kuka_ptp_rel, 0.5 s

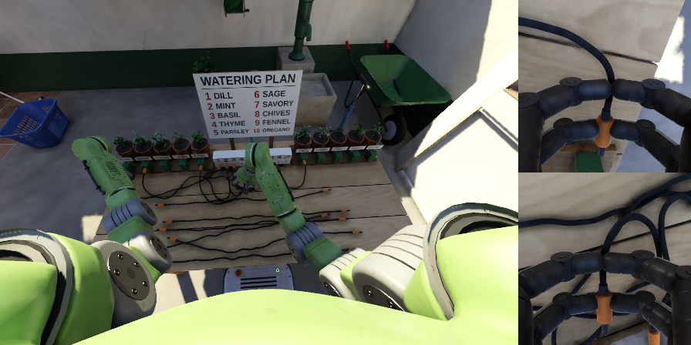R joints -26 1 27 87 143 133 81, 461 45 51, 5 25 -97, 16 95 26, 0, tips 19 -7 131, 18 6 130, -18 10 128, -18 -12 129. L joints 38 27 24 51 127 118 24, 488 589 52, -6 24 -97, -23 94 25, 0, tips 19 12 131, 18 -3 132, -18 -11 130, -18 12 130. Torso joints 712. Base. Camera 102 -2 744, 53 -3 -85, -6 -100 0

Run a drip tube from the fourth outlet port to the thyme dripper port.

R: PTP_REL {A1 3.82, A2 12.88, A3 -5.03, A4 -14.39, A5 7.21, A6 -3.30, A7 -8.83}
R: SET_ring({ring_x 0.0, ring_y 1.0, ring_z 0.0})
L: PTP_REL {A1 -1.11, A2 6.11, A3 -4.83, A4 -5.15, A5 2.95, A6 -7.12, A7 -0.86}
